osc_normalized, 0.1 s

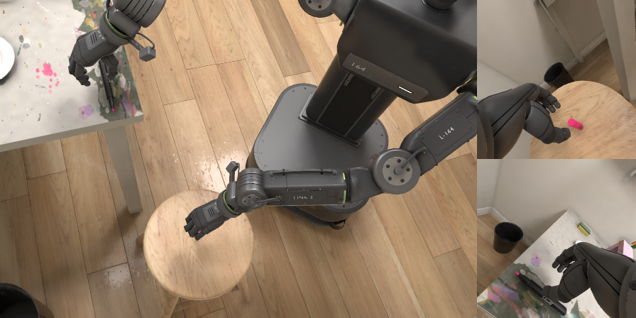R 456 -528 808, 1 0 -100, 71 -71 1, 34, tips 13 16 104, 18 62 105, 3 63 105, -10 63 102, -23 65 91. L 539 -225 531, 0 0 -100, -76 65 0, 38, tips 12 -14 105, 18 -65 105, 3 -64 105, -10 -65 102, -24 -66 91. Camera 818 -153 1537, -43 -6 -90, -44 89 15

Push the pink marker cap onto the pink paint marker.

[-0.012, 0.002, -0.005, 0.001, -0.003, -0.006, 0.15, 0.000, 0.000, 0.000, 0.000, 0.000, 0.000, 0.000, 0.000, 0.000, 0.000, 0.000, 0.000, 0.000, 0.000, 0.000, -0.001, -0.001, -0.010, 0.000, 0.000, 0.000, 0.06, 0.000, 0.000, 0.000, 0.000, 0.000, 0.000, 0.000, 0.000, 0.000, 0.000, 0.000, 0.000, 0.000, 0.000, 0.000]
